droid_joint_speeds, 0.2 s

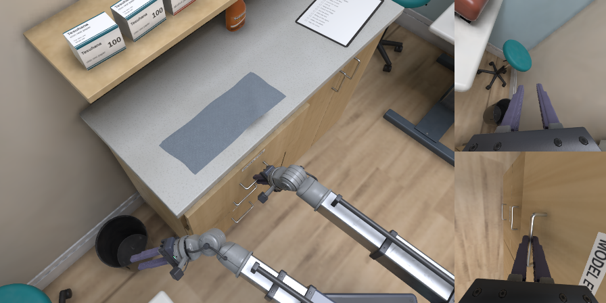R joints -49 158 160 -2 -60 94, 605 456 740, 35 35 -87, 61 62 50, 9. L joints 56 54 64 -56 -49 -54, 306 813 845, -14 89 -43, 44 44 78, 27. Torso joints 458. Camera 130 550 1865, 46 1 -89, 0 -100 -1

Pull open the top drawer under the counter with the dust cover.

[-0.02, -0.098, -0.098, -0.01, 0.00, 0.02, 1.00, 0.00, 0.000, 0.001, 0.00, 0.00, 0.00, 0.66, 0.000]
